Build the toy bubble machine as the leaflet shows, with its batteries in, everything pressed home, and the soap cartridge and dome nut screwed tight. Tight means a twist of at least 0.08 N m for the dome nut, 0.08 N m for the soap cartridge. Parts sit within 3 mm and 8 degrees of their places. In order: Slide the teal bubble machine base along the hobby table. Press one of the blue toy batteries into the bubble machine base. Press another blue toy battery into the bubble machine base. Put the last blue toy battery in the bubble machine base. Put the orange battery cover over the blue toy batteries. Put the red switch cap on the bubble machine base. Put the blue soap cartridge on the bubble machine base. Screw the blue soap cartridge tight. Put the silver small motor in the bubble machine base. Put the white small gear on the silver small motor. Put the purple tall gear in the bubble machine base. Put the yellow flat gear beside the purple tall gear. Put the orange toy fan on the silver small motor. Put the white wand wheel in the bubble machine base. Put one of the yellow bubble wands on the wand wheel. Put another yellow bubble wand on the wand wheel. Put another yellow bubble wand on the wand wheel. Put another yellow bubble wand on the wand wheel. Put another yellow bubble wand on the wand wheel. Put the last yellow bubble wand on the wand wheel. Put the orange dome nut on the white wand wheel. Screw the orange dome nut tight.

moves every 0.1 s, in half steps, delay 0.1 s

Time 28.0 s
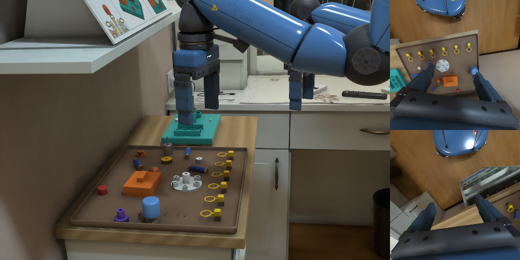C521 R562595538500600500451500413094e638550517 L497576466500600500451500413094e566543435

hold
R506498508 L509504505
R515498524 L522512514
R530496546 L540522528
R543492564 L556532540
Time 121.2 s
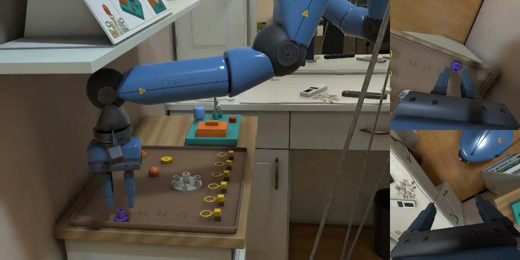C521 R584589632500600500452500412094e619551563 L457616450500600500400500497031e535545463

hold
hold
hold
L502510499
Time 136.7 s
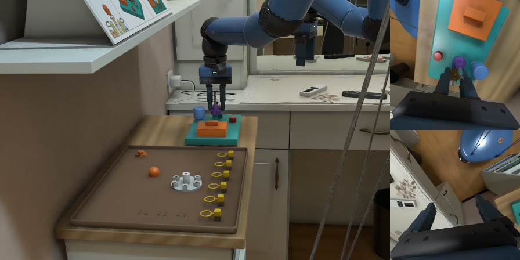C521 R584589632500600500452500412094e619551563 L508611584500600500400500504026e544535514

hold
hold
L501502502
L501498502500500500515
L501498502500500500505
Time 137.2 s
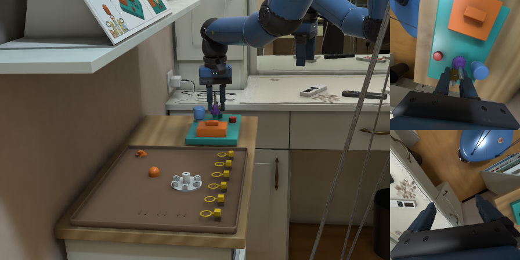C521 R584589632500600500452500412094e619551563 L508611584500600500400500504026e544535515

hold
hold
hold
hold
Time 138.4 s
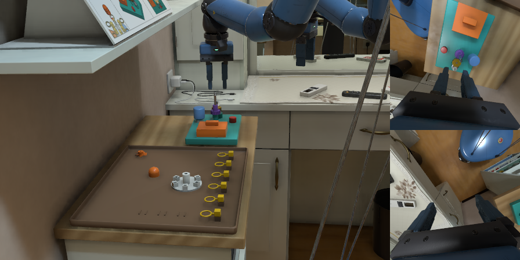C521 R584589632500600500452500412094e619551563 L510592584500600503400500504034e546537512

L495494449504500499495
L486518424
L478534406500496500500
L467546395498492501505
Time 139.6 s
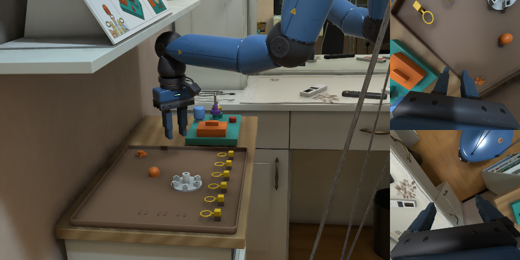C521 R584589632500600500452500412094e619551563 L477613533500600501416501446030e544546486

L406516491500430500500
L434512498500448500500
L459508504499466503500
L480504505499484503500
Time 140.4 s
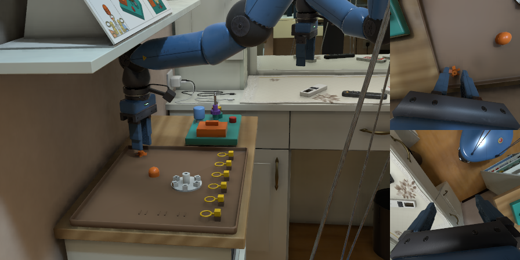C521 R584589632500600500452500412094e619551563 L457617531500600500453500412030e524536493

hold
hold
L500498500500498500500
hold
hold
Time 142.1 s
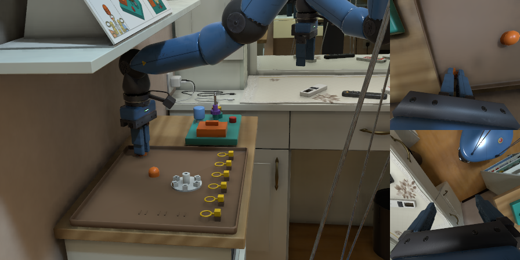C521 R584589632500600500452500412094e619551563 L457621531500600500453500412013e522534494

L512480504
L531474510
L552474516
L576472524
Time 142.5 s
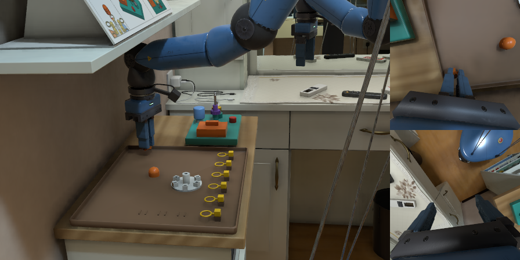C521 R584589632500600500452500412094e619551563 L464616533500600500453500412013e530539492

L596468532
L606468537
L606466543
L600462550
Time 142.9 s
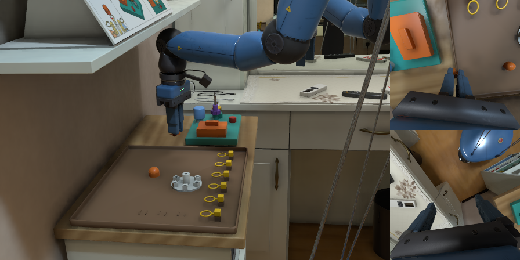C521 R584589632500600500452500412094e619551563 L483610540499600500453500412013e542545489

L593456554
L581450563
L570444573502500499500
L558444586
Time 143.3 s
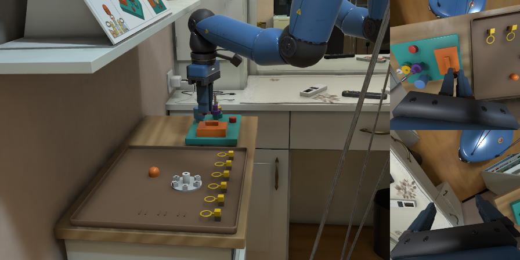C521 R584589632500600500452500412094e619551563 L503598555499600500453500412013e552547491

L543448597
L526464605
L514482605499500498500
L504508590
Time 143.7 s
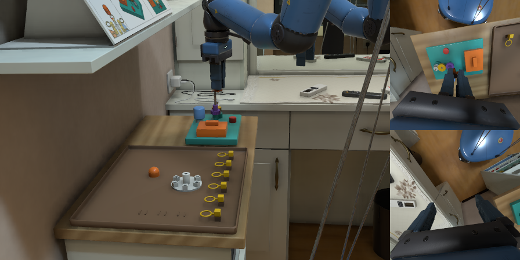C521 R584589632500600500452500412094e619551563 L510591574499600500453500412013e549543502

L499530570
L500542542
L499544522
L499540509
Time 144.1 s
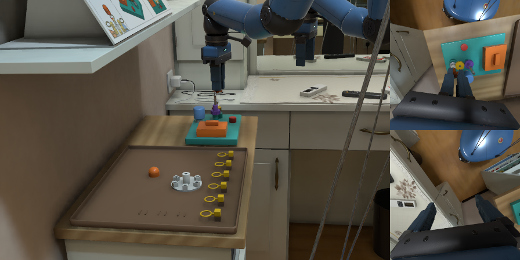C521 R584589632500600500452500412094e619551563 L510599588500600500453500412013e545534516

L499530504
L501518502
hold
hold
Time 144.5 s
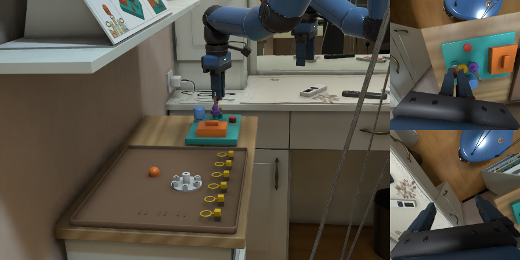C521 R584589632500600500452500412094e619551563 L510603589500600500453500412013e545533517

hold
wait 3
L500500500500490500500
L500504500500482500500
L500508500500488500500
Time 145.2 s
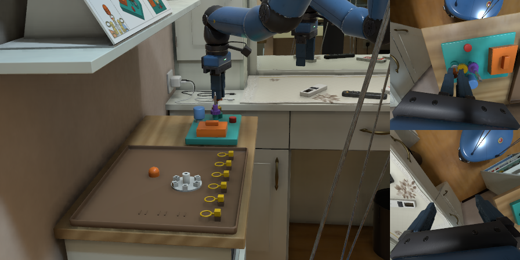C521 R584589632500600500452500412094e619551563 L510603588500600500458500409013e545533517

L500508500
L500506500
hold
hold
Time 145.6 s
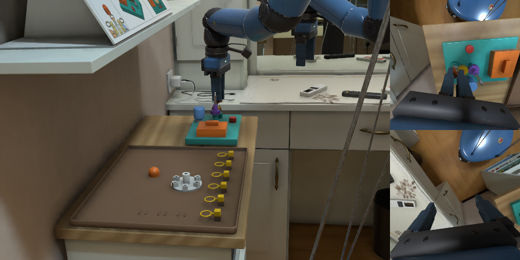C521 R584589632500600500452500412094e619551563 L510605589500600500461500408013e544533517

hold
L500504500
L500508500
L500510500
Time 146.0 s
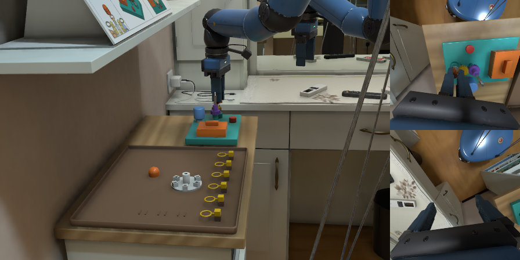C521 R584589632500600500452500412094e619551563 L510606589500600500461500408013e544533517

L502510499
hold
hold
hold
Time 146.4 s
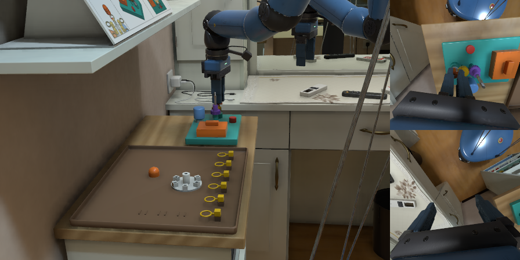C521 R584589632500600500452500412094e619551563 L510606589499600500461500408013e544533518

L500500500
L500496500500500500514
L500496500500500500506
hold
hold
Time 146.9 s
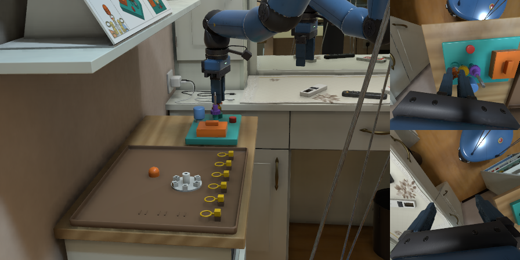C521 R584589632500600500452500412094e619551563 L510606589500600500461500408022e544533518

hold
hold
L502498499
L504486499
L508474493500500500513
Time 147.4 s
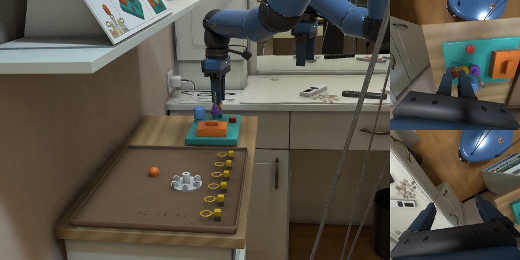C521 R584589632500600500452500412094e619551563 L510606589500600500461500408019e545533517

L524468479
L539468461
L545472429
L540480403
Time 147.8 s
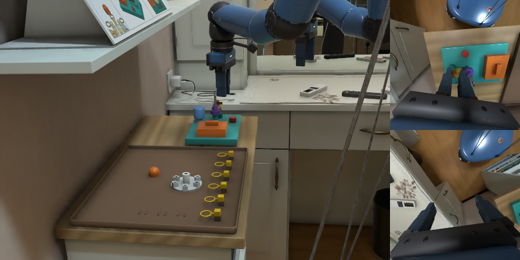C521 R584589632500600500452500412094e619551563 L515599584499600500461500408021e549538511

L518492388
L494502381
L479508378
L469510382
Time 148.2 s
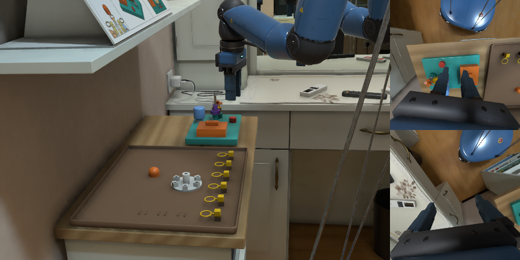C521 R584589632500600500452500412094e619551563 L519597561499600501460501408032e557548490

L462514384
L458516386
L454520387
L448524389498502501500
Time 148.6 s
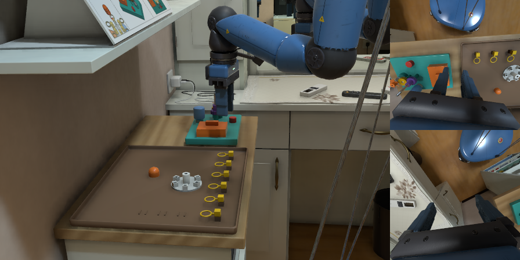C521 R584589632500600500452500412094e619551563 L511599536500600501461501408032e563551475

L446526388
L446526389
L448528393
L451530396
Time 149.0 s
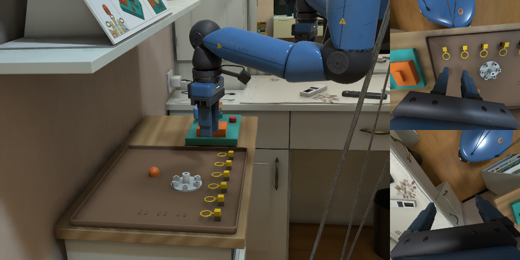C521 R584589632500600500452500412094e619551563 L499605509500600501460501408032e568551468

L452530406
L457530420
L468526444
L479522465
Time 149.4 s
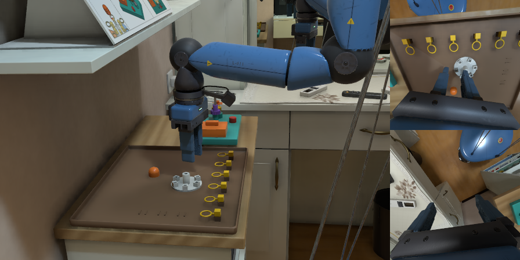C521 R584589632500600500452500412094e619551563 L489612490500600501460501408032e566551469

L490512482
hold
L499500498500500500500
L500500500
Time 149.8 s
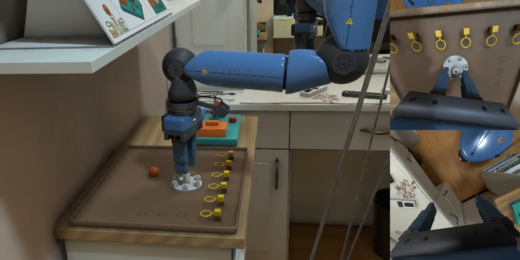C521 R584589632500600500452500412094e619551563 L488614487500600500460500408032e566551469

hold
hold
hold
L499510498
L499520498
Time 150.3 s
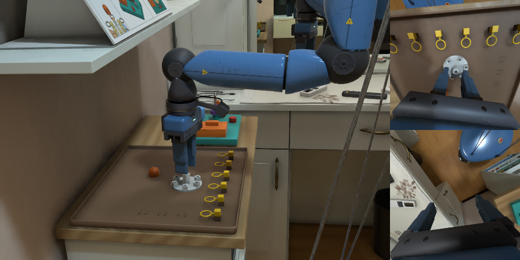C521 R584589632500600500452500412094e619551563 L487614487500600501460500408032e566551469

L499524498
L499522496500500500469
L501514497
L500504500
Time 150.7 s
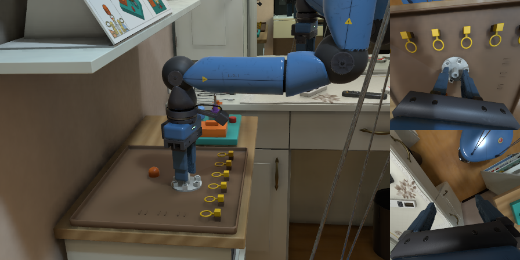C521 R584589632500600500452500412094e619551563 L487619486500600500460500408032e565551469

hold
hold
hold
L500498500
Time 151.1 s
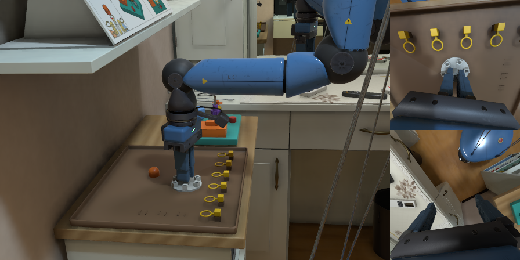C521 R584589632500600500452500412094e619551563 L487620486500600500460500408014e565551469

L502488506
L505478513
L509470533
L517464555500502500500
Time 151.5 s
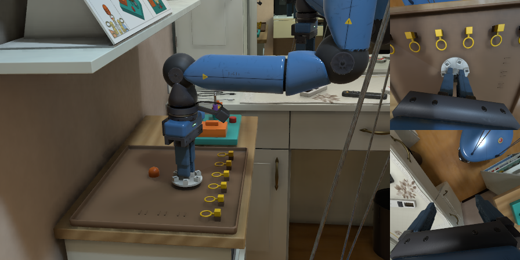C521 R584589632500600500452500412094e619551563 L488615490500600500460500408014e566551469

L523454583
L527448601500502500500
L529448608502504499500
L530448610502504499500
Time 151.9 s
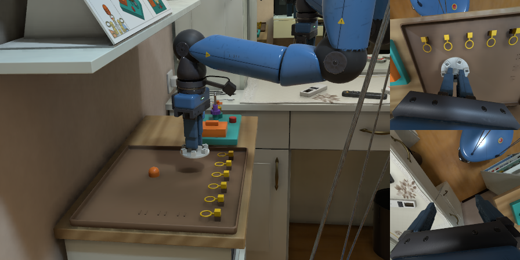C521 R584589632500600500452500412094e619551563 L493606508499600500458499409014e565551470

L531450612
L529452613501504497500
L524458617
L521464620502504499500
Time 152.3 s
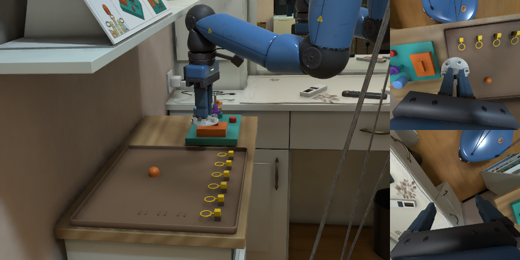C521 R584589632500600500452500412094e619551563 L500596532500600500456500410014e559550477

L521470622
L521472622500502500500
L519478616500504500500
L517482609
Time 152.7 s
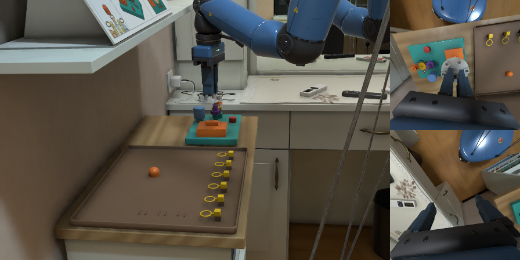C521 R584589632500600500452500412094e619551563 L505589561499600499453499412014e549545496

L513490586502502499500
L512498564
L507508538
L502514518
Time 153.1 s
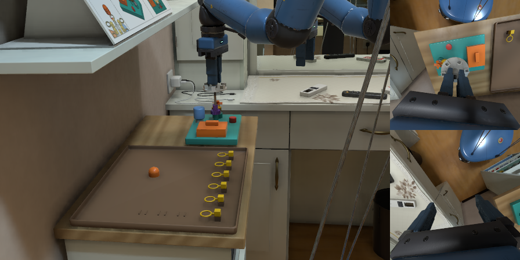C521 R584589632500600500452500412094e619551563 L507588576500600500453500412014e547540506

hold
L500502500
hold
hold
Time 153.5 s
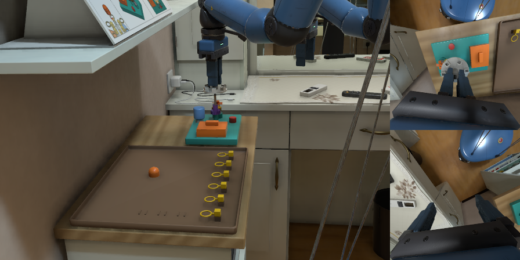C521 R584589632500600500452500412094e619551563 L507590577500600500453500412014e546539507

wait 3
L499502498
L499506498
L499510498
L501510497
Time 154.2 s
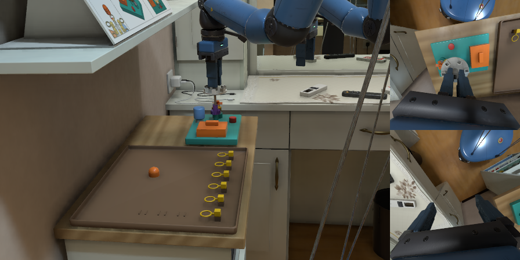C521 R584589632500600500452500412094e619551563 L507591577500600500453500412014e546540507

hold
L500500500
hold
hold
L500512500
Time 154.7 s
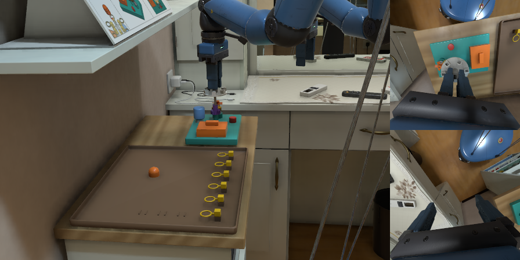C521 R584589632500600500452500412094e619551563 L507592577500600500453500412014e547540507

L500524500
L500528500
L502526499
L502522499
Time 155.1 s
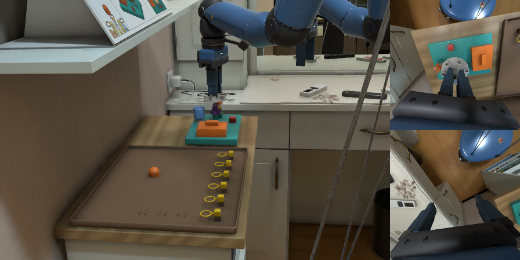C521 R584589632500600500452500412094e619551563 L507597577500600500453500412014e547540507

L502516499
L500514500
L499512498
hold
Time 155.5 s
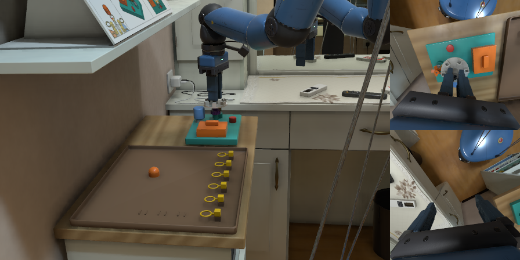C521 R584589632500600500452500412094e619551563 L507601577500600500453500412014e547540507

L499506498
L499506498499500498500
hold
hold
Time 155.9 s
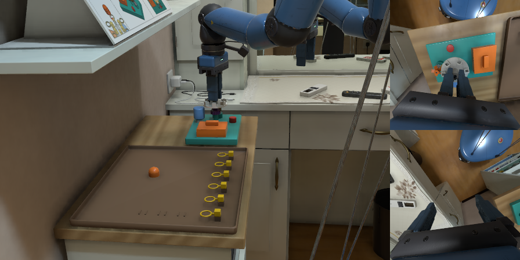C521 R584589632500600500452500412094e619551563 L507601577500600501453501412014e546540507

L499502498
L499498498500500500514
L500498500500500500507
L500498500
hold
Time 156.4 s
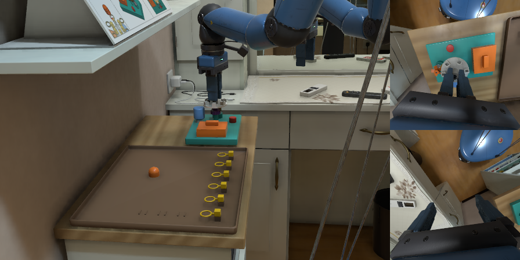C521 R584589632500600500452500412094e619551563 L507601577500600501453501412014e546540507

hold
hold
L500496500
L500484500
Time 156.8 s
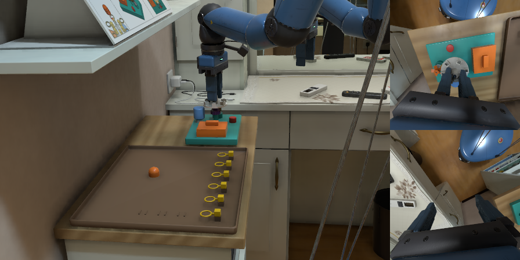C521 R584589632500600500452500412094e619551563 L507600577500600501453501412021e546540507

L499470498500500500506
L500464487
L499466473500496500500
L500480451500492500500
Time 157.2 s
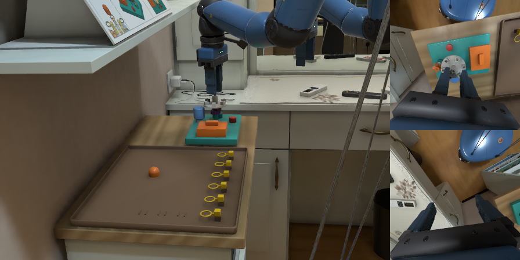C521 R584589632500600500452500412094e619551563 L507594575500600501453501412027e547540506

L498496429500490500500
L499514407500486500500
L503526393498482501500
L508534389498480501500
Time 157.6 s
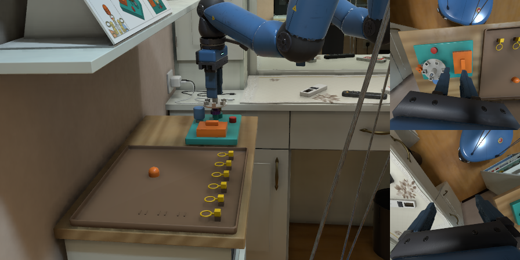C521 R584589632500600500452500412094e619551563 L507594558500600501461501408027e551546494

L513540392500480500500
L518546394500480500500
L520550400498482501500
L520552412498484501500
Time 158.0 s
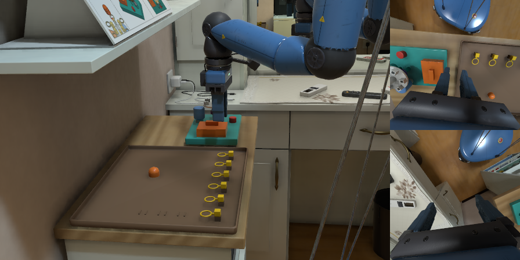C521 R584589632500600500452500412094e619551563 L510605531500600501477501403027e565551472

L517550428500488500500
L511540452500492500500
L505530473498494501500
L502516487
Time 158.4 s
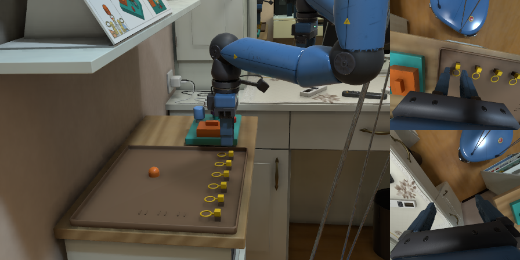C521 R584589632500600500452500412094e619551563 L513613520500600501484501401027e571551466

hold
hold
hold
hold
L500508500
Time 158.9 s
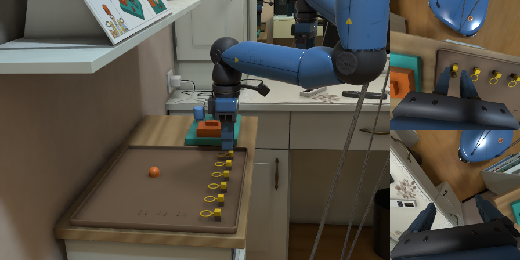C521 R584589632500600500452500412094e619551563 L513615519500600500485500401027e572551465

L501518502
L501520502
L501518502500500500473
L502510499
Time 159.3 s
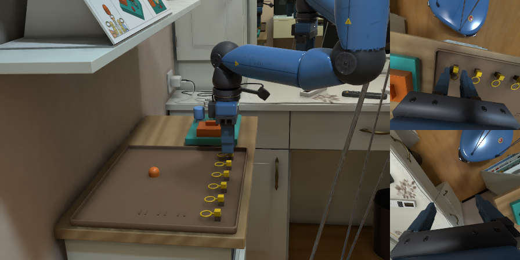C521 R584589632500600500452500412094e619551563 L513618520500600500485500401027e572551465

L502504499
hold
hold
hold
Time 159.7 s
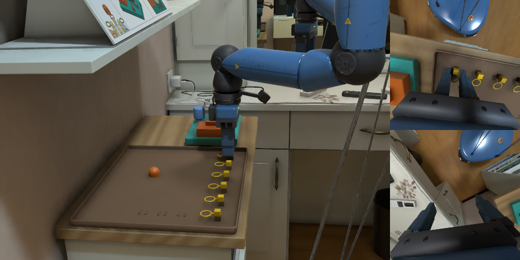C521 R584589632500600500452500412094e619551563 L513619520500600500485500401016e571551465

hold
hold
L500496500
L500486500
L499472504502502499500
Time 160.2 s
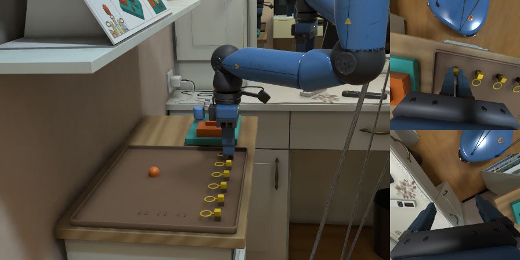C521 R584589632500600500452500412094e619551563 L513619520500600500485500401011e572551465

L498466518500512500500
L497464535500524500500
L501456557500538500500
L504450579500550500500
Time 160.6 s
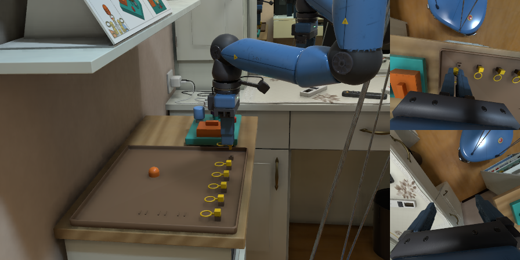C521 R584589632500600500452500412094e619551563 L513611525500600501472500404011e568551468

L512448595500558500500
L521448603500560500500
L524450606503562501500
L523454608503566501500
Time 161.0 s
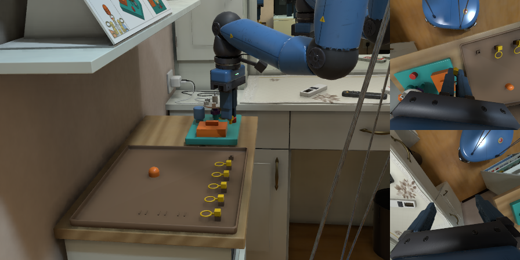C521 R584589632500600500452500412094e619551563 L516601543499600500438500421011e562551478

L509460609502570499500
L489464608502576499500
L469474604503578501500
L460486597503574501500
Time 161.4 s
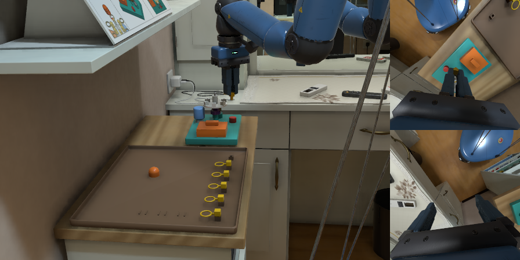C521 R584589632500600500452500412094e619551563 L517592570500600502404500472011e552544501

L460500573502560499500
L468512549502544499500
L481522524503524501500
L492524507503510501500
